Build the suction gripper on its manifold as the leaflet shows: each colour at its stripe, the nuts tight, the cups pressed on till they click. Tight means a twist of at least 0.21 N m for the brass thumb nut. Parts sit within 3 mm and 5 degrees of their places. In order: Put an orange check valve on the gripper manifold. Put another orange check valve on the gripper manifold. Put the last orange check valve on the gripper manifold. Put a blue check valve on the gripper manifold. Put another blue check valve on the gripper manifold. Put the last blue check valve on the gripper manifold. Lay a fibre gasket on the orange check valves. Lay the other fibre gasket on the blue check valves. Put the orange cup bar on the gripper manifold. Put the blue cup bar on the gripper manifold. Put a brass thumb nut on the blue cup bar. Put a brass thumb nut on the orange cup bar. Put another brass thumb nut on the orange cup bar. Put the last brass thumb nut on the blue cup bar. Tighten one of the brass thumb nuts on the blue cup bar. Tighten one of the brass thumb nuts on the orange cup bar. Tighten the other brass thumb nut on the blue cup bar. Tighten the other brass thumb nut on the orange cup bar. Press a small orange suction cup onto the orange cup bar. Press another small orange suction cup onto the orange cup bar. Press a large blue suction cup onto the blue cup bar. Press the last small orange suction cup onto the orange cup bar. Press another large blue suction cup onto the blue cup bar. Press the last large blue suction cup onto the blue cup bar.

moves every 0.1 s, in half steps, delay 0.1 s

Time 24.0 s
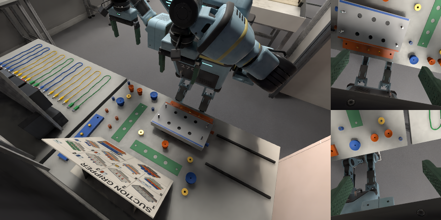C555 R457596417500600500412501548110e444558492 L510591352500600500412500548110e578572337

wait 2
R497500501
R492500505498502499500
R490498508497506498500
R486498510497508498500e500510519
R481500514495508497500e500512522
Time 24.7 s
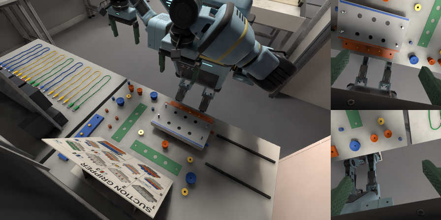C555 R456596418501600498413502550110e443559493 L510591352500600500412500548110e578572337

R477500516495508497500e497520527
R476502518493510496500e494524527
R474504519492512495500e492530531
R471504522492512495500e492534531
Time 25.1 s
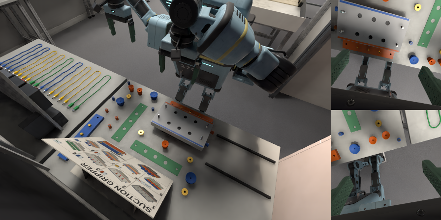C555 R451596421504600494417507555110e442564499 L510591352500600500412500548110e578572337

R470508524493512493500e490538529
R470510521492512490500e488542530
R470514521492512490500e486546529
R471518519492512490500e485550526
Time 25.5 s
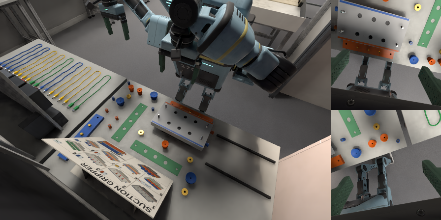C555 R444598427510598486424517563110e439575507 L510591352499600500412500548110e578572337

R472522517490510489500e485554523
R474524514492508487500
R477528509492506487500
R481530504494504487500
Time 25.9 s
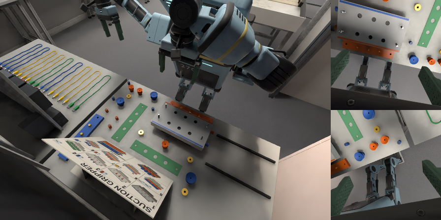C555 R438603431518596478431528567110e435588511 L510591352499600500412500548110e578572337

R483532496494502487500e476556496
R487532491495500490500e472562489
R491532485497498491500e471556479
R495532478498496489500e471550471
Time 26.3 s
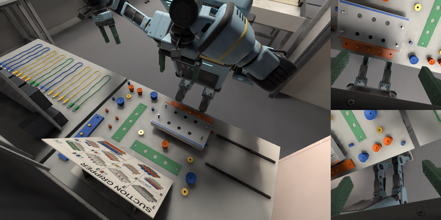C555 R434610430526593473435538566110e429600509 L510591352500600500412500548110e578572337

R500528474499494490500e470548466
R504526469499492494500e470540459
R507524464501490496500e472534455
R511520462501488498500e473524449
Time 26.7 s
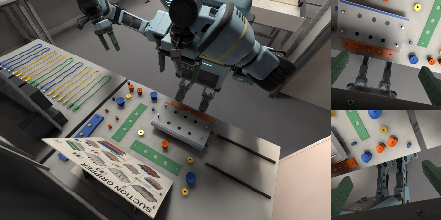C555 R434616424534590474434543562110e423609501 L510591352500600500412500548110e578572337

R514516461504488501500e477520444
R515512459505488503500e477508444 Le500496500
R516508458506488506500e480498446 Le500502500
R517504459505488508500e483494441
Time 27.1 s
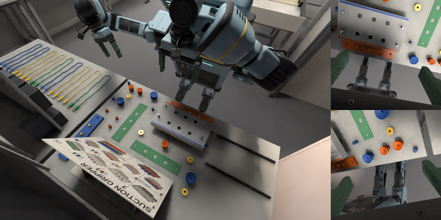C555 R436619416536591479430541558110e419612492 L510591352500600500412500548110e578572337

R519502460505488510500e485488442 Le500502500
R517500466507488512500e489480447 Le500500500
R515498469507490514500e493476452
R514496471506492516500e497470457
